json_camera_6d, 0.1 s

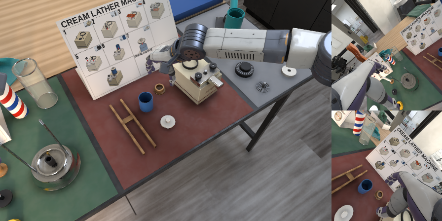R -15 -116 837, 0 54 84, -77 -54 35, 74, tips 15 2 124, 24 91 125, 6 91 125, -10 40 66, -21 39 59. L -310 38 433, 0 54 84, 54 71 -46, 96, tips 15 12 123, 21 -106 124, 4 -106 125, -13 -107 122, -28 -104 102. Camera 794, 0 -54 -84
{"right": {"position": [-0.015, -0.116, 0.837], "rotation": [-0.638, 0.648, -0.416, -0.770, -0.536, 0.346], "gripper": 0.074, "thumb": [0.015, 0.002, 0.124], "index": [0.024, 0.091, 0.125], "middle": [0.006, 0.091, 0.125], "ring": [-0.010, 0.040, 0.066], "little": [-0.021, 0.039, 0.059]}, "left": {"position": [-0.310, 0.038, 0.433], "rotation": [0.841, -0.456, 0.292, 0.541, 0.707, -0.455], "gripper": 0.096, "thumb": [0.015, 0.012, 0.123], "index": [0.021, -0.106, 0.124], "middle": [0.004, -0.106, 0.125], "ring": [-0.013, -0.107, 0.122], "little": [-0.028, -0.104, 0.102]}}

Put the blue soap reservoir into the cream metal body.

{"right": {"position": [-0.036, -0.105, 0.838], "rotation": [-0.525, 0.716, -0.460, -0.851, -0.441, 0.285], "gripper": 0.074, "thumb": [0.015, 0.002, 0.124], "index": [0.024, 0.091, 0.125], "middle": [0.006, 0.092, 0.125], "ring": [-0.010, 0.040, 0.065], "little": [-0.021, 0.039, 0.059]}, "left": {"position": [-0.310, 0.038, 0.433], "rotation": [0.841, -0.456, 0.292, 0.541, 0.707, -0.455], "gripper": 0.096, "thumb": [0.015, 0.012, 0.123], "index": [0.021, -0.106, 0.124], "middle": [0.004, -0.106, 0.125], "ring": [-0.013, -0.107, 0.122], "little": [-0.028, -0.104, 0.102]}}
